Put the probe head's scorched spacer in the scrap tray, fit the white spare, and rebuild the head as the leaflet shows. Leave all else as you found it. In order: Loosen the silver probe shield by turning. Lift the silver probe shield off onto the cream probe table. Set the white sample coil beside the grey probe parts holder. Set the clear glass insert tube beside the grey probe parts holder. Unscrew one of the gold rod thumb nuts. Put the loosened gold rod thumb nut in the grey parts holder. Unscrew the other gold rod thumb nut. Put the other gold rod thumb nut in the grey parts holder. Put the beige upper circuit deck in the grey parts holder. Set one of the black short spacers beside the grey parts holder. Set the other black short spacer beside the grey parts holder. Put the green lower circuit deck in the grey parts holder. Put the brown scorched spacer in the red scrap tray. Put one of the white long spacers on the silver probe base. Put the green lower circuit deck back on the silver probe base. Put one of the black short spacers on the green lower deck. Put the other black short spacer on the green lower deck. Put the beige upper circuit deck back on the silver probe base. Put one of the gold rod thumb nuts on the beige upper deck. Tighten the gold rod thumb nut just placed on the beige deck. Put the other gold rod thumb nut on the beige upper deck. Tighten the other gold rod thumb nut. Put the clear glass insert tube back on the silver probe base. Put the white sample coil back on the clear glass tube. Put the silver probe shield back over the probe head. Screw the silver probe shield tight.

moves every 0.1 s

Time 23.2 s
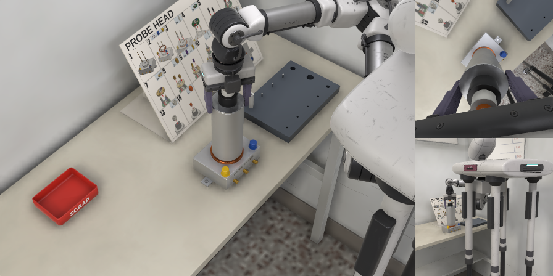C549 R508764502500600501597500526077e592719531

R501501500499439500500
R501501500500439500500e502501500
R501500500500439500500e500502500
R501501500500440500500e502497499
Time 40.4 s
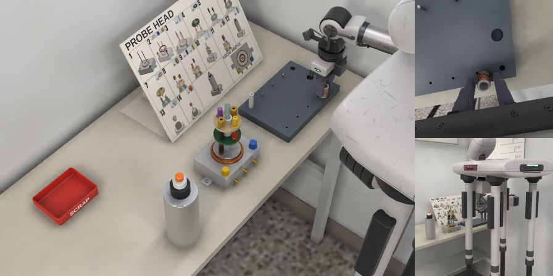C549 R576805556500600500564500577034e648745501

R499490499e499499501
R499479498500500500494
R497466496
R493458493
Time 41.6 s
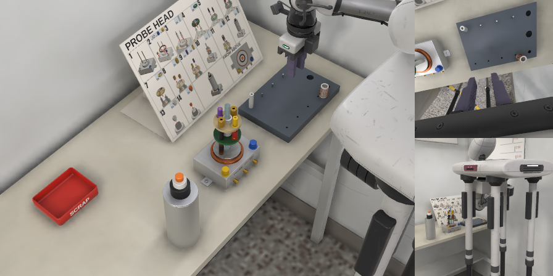C549 R549766534500600501564499577028e637723511

R460482469
R461484469
R461485468
R461487467
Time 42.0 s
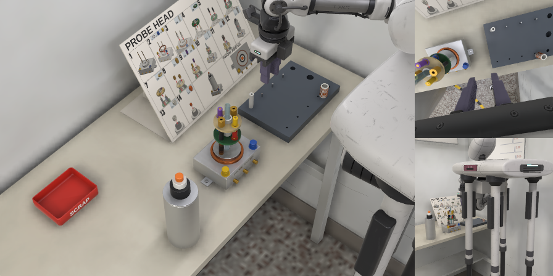C549 R532760521500600500564500577028e623716519

R462489467
R462492468
R462496467
R463501467
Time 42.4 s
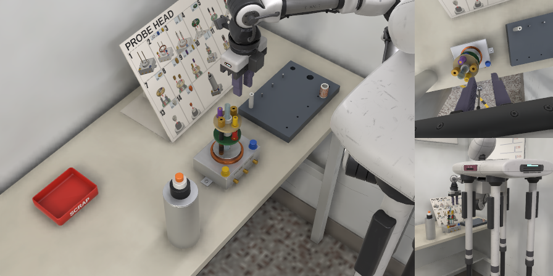C549 R515757507500600500564500577028e605708525

R471505475
R482508485
R492506493
R498502498
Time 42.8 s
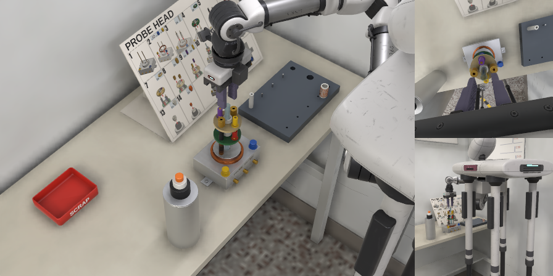C549 R508759502500600500564500577028e595706527

hold
hold
hold
R500508500
R501516500
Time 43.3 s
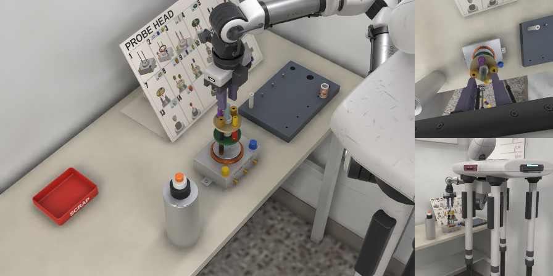C549 R508761502500600500564500577028e595706527

R501519500
R501516500e499509503
R500510499e499507503
R500505500
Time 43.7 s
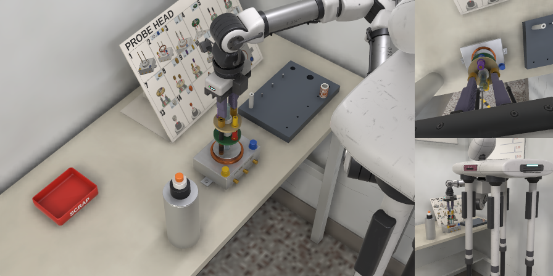C549 R508767502500600500564500577028e595710528

hold
hold
R500499500500501500482
hold
R500500500500500500500
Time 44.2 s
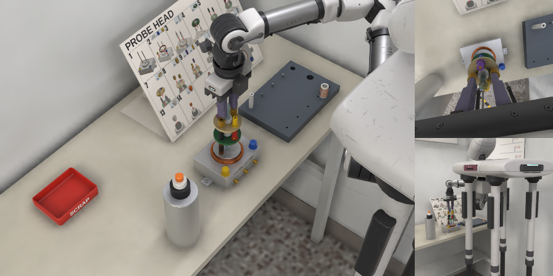C549 R508767502500600500565500576028e595710528

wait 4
R500500500500500500497
hold
hold
R500490500
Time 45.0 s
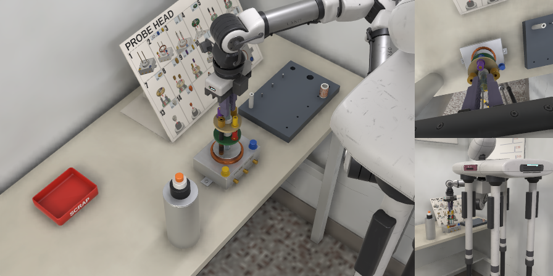C549 R508767502500600500565500576013e595710528

R500478500
R500470500
R499467500
R499466500
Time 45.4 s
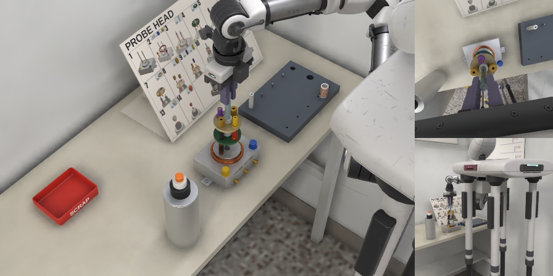C549 R508756502500600500565500576013e595705526

R500466499
R501465500
R500464500
R499465500
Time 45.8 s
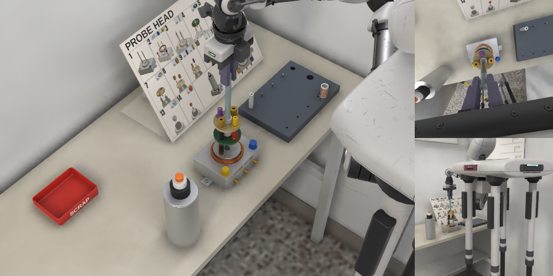C549 R508741502500600500565500576013e595699524

R500468501
R505474507
R510481517
R517490531
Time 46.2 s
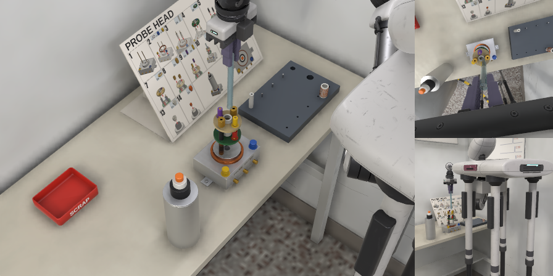C549 R510729505500600500565500576013e596695521

R524497543
R527503547
R528507546e525520502
R527509545e523517500
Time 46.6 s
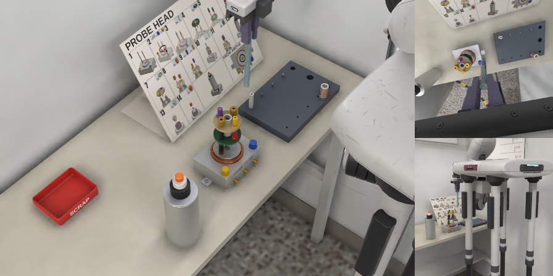C549 R522730523500600500564500576013e607702522

R526510545e524505493
R526511545e522502492
R526512544e518508496
R525516543
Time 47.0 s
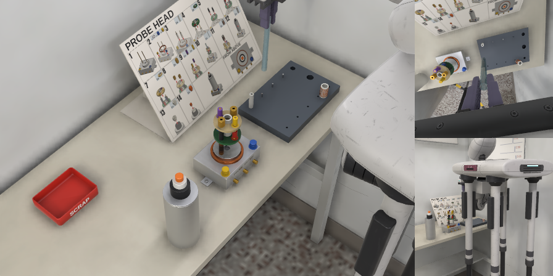C549 R532734540500600500564500576013e616706519

R524520543e514508497
R523521543e511501495
R523522544e508505498
R522526543
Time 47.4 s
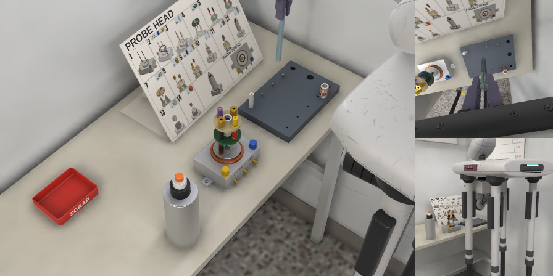C549 R544743560500600500564500576013e621709518

R521530541
R521531539
R521532536
R518537531
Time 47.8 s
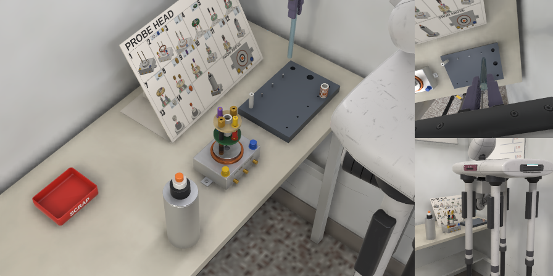C549 R554756577500600499565501576013e622717520

R513542524
R506538514
R502528506
R500514501
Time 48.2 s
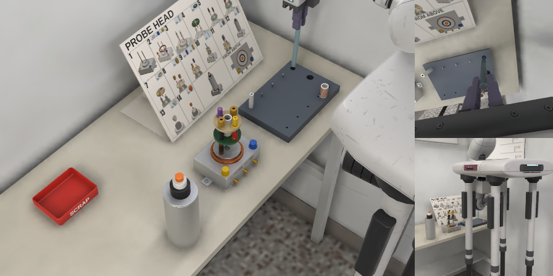C549 R558772583500600500564500576013e623724521

hold
hold
hold
R499500501
hold
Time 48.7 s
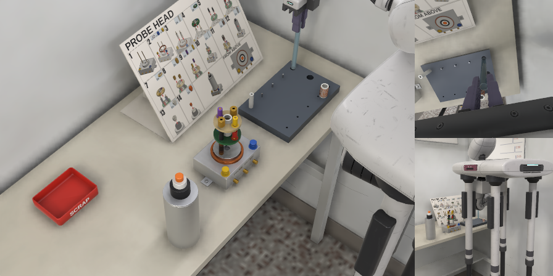C549 R558773583500600500565500576013e623725521

R500501501
R500503501
R499504501
R499504500
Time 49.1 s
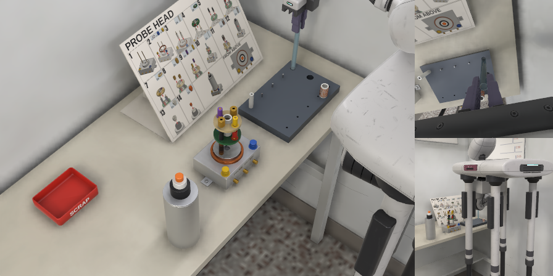C549 R558774584500600500565500576013e623725522

R500503500
R500503500
R500504500
R500505500
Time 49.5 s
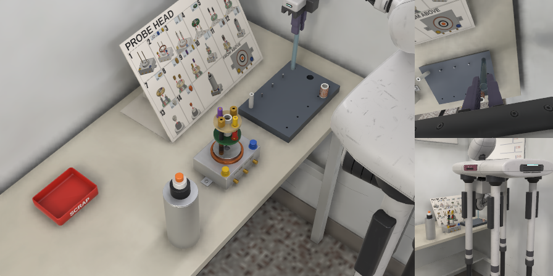C549 R558775584500600500565500576013e623726522

R501506500
R500506500
R500506500
R499505500
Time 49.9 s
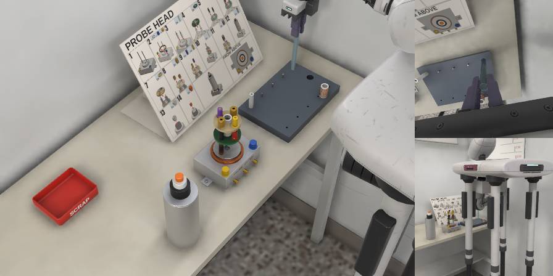C549 R558778584500600500565500576013e623727522

R499504500
hold
hold
R500500500500500500515
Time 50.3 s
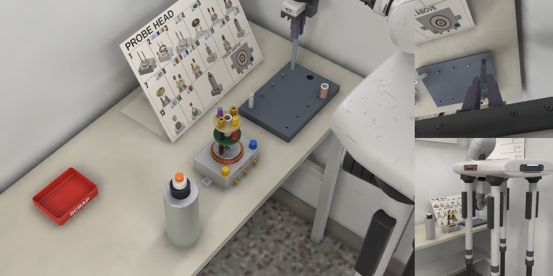C549 R558779584500600500565500576013e623728522

hold
hold
hold
R500498500
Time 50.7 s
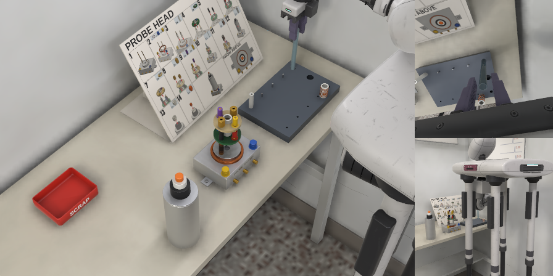C549 R558779584500600500565500576028e623728522

R500489501
R499479500500500500496
R496473493500502500500
R491471484500504500500
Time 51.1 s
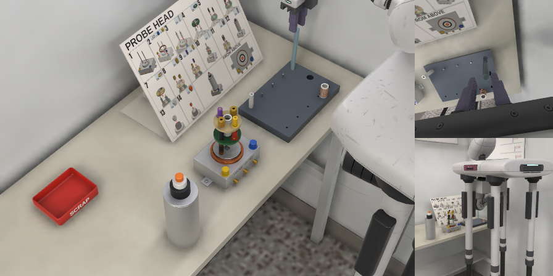C549 R557771583500600500565500576027e623724522

R484474471500509500507
R478479459500515500500
R475485453500521500500
R473489451499527500500
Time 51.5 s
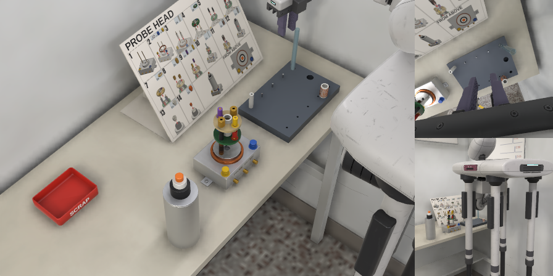C549 R547762565500600501582499557024e623717519

R472493451499534500500
R471496451499539500500
R472498450499542500500
R473499450499543501500e489481498
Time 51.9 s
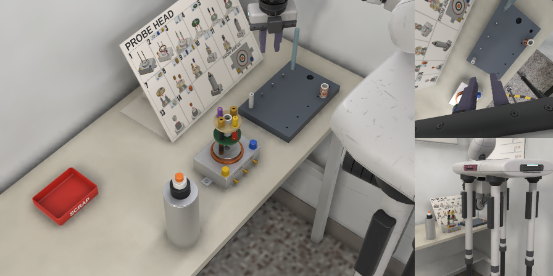C549 R534760545501600500600499503024e621709518

R473500449500543501500e487492503
R474500449500542500500e484496506
R475501449499538500500e479502510
R475502450499533500500e476500510
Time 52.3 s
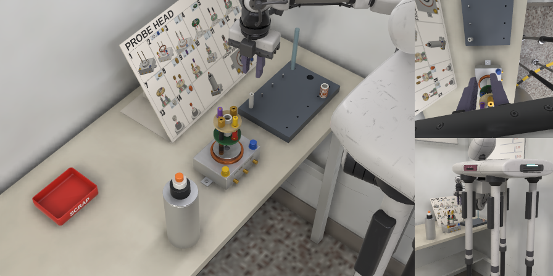C549 R522760523500600501585500447024e614706521

R473506450499526501500e470505513
R473510453499521500500e466503512
R479514465499514500500
R488516480500508500500
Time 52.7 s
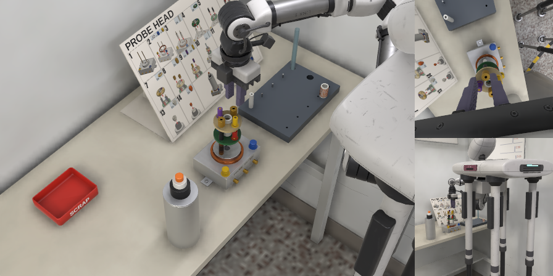C549 R512765507501600500568500427024e601706525

R495510492500504501500
hold
hold
hold
hold
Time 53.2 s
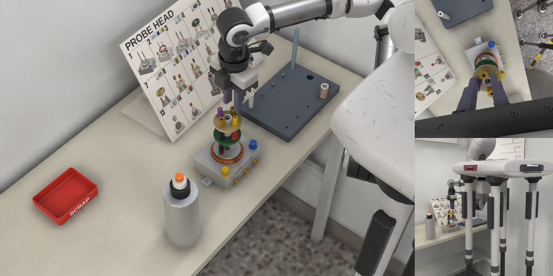C549 R511766505500600500566500425024e599706526

R500506500500507500500
R500511500500513500500
R500511500500510500500
R500509500
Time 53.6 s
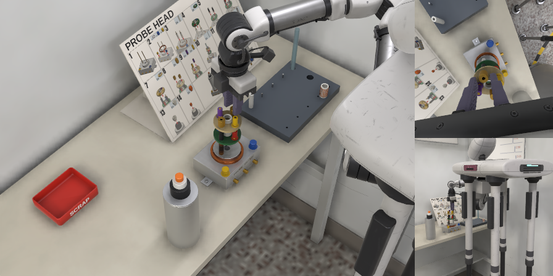C549 R511770505500600500557500418024e599706526

R501506500
R502503500
hold
hold
